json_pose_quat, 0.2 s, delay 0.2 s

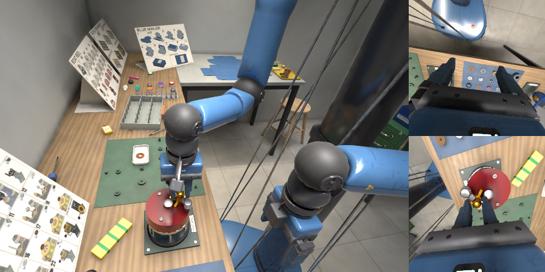R 350 33 169, 0 0 -100, 100 -6 0, 26. L 159 202 192, 0 0 -100, 0 100 0, 94. Base. Camera 407 399 645, -22 -76 -61, -97 21 9
{"right": {"position": [0.350, 0.033, 0.169], "rotation": [0.001, 0.727, 0.687, -0.002], "gripper": 0.026}, "left": {"position": [0.159, 0.202, 0.192], "rotation": [0.000, 0.000, -1.000, 0.000], "gripper": 0.094}, "base": [0.000, 0.000, 0.000]}

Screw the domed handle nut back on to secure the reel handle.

{"right": {"position": [0.350, 0.033, 0.177], "rotation": [0.001, 0.669, 0.743, -0.002]}}
